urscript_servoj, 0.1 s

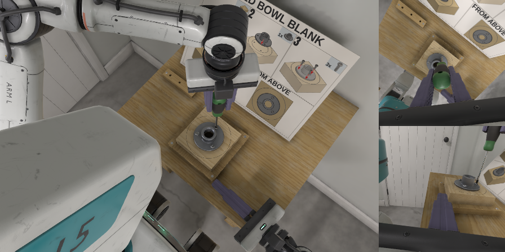R joints 38 74 -75 128 -20 28 -111, 307 -53 851, 9 98 -17, 100 -9 0, 0. L joints 140 14 -120 88 139 -81 103, 427 51 1019, 0 0 -100, 71 -70 0, 31. Torso joints 256. Base. Camera 196 -101 1641, 23 25 -94, 65 -76 -5
servoj([0.6661, 1.2907, -1.3061, 2.2309, -0.3414, 0.4852, -1.9297]) # right
rq_move(255) # right
servoj([2.4350, 0.2359, -2.0944, 1.5391, 2.4258, -1.4221, 1.7967]) # left
rq_move(193) # left
set_torso([0.256])
set_base([0.000, 0.000, 0.0000])

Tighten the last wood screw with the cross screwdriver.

servoj([2.4309, 0.2348, -2.0941, 1.5392, 2.4231, -1.4216, 1.7925]) # left
rq_move(255) # left
set_base([0.000, 0.000, 0.0003])
